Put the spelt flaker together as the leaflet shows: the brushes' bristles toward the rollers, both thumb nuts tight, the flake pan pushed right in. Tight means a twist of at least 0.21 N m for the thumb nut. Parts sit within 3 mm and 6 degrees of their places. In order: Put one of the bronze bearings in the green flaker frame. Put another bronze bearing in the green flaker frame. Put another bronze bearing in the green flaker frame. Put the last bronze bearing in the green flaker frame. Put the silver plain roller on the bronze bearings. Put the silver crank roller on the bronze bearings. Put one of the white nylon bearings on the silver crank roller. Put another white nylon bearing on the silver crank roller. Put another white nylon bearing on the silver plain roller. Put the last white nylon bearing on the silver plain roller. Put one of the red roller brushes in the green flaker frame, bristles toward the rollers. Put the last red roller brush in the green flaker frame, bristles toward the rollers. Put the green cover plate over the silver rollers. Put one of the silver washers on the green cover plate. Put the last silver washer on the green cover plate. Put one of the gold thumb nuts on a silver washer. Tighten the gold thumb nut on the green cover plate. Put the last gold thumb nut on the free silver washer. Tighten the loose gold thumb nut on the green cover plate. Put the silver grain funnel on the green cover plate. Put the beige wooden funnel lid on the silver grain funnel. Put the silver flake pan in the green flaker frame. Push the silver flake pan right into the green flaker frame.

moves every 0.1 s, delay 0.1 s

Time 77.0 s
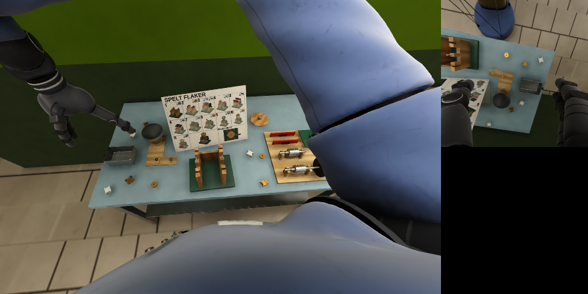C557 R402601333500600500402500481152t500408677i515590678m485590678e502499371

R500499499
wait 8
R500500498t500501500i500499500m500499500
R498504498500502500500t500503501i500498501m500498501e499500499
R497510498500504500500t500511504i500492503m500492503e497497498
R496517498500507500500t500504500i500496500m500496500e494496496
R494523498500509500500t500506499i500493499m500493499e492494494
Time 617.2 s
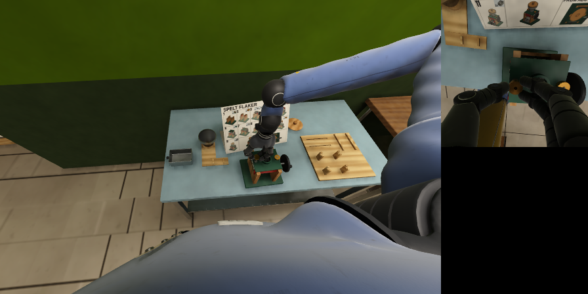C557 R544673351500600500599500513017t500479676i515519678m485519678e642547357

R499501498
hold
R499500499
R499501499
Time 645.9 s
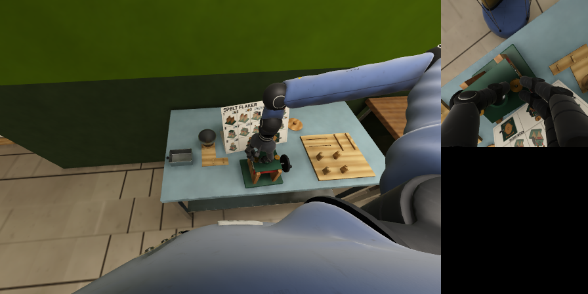C557 R545675350500600500412500547017t500480676i515519678m485520678e647559353

R499499500500453500500e504499497
R499498500500453500500e504498497
R499499500500453500500e504499497
R498498500500453500500e503498498
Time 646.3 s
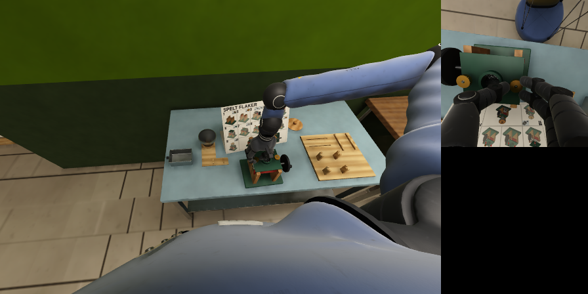C557 R545675351500600499403500477018t500479676i515519678m485520678e647558353

R498499499500452500500e503499498
R498499499500452500500e503499498
R498498500500452500500e503499498
R498498500500453500500e503499498
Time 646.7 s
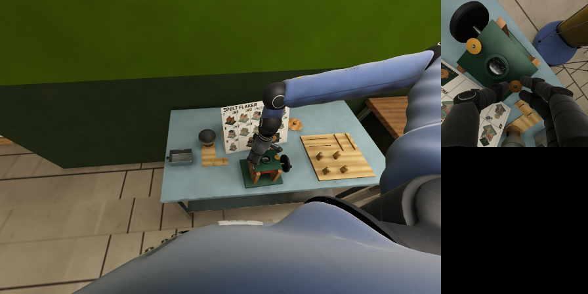C557 R545675351500600499442500419018t500479676i515519678m485520678e646558354

R498499499500453500500e502499499
R498499498500453500500e502498499
R498499498500453500500e503499498
R497498499500453501500e503498497
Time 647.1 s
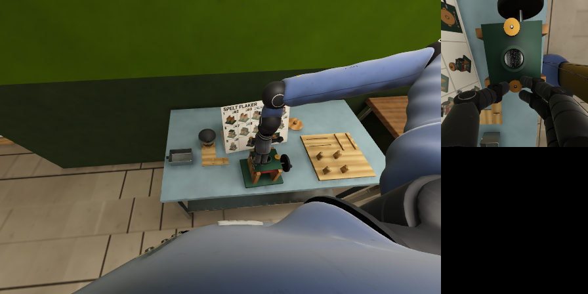C557 R544675351500600499509499400018t500479676i515519678m485520678e645556354

R498499498500453501500e503499496
R499499498500452500500e503499498
R499499498500453500500e502499498
R498499497500452500500e503500498
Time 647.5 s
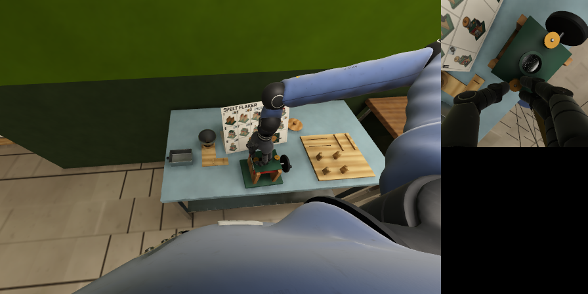C557 R544675351500600499572499430018t500479676i515519678m485520678e645556355

R498497498500453500500i500499500m500498500e504498498
R499499497500453500500t500501500e504501497
R500499498500452501500t500500501i500500501m500499500e505499495
R500499497500453501500t500501500i500499500m500499500e505498495
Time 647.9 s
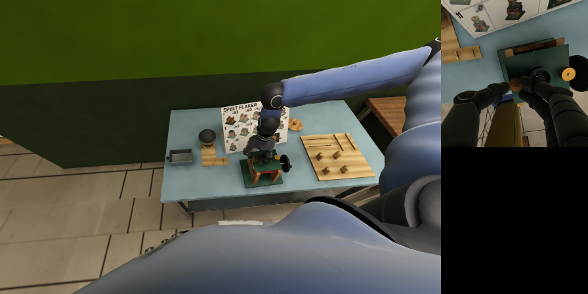C557 R544675351500600499600500494017t500479676i515519678m485519678e644556355

R499498498500453500500t500504499i500496499m500496499e504498498
R499498498500454500500t500502499i500498499m500498499e503499498
R499499498500457500500t500500501i500499500m500500501e504500497
R500499498500463500500t500499501i500501501m500501501e505499496
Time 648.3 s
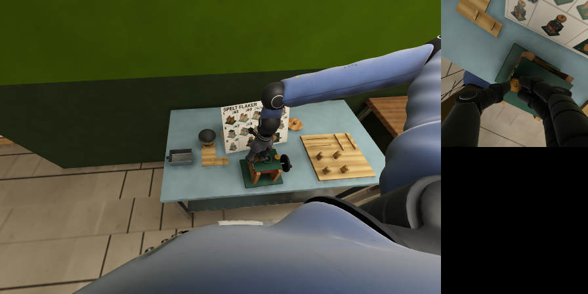C557 R544674350500600499580500561012t500482676i515517677m485516678e644554356

R500500498500472500500e505500496
R499500498500482500500e505502496
R499499498500492500500e505500497
R499499499
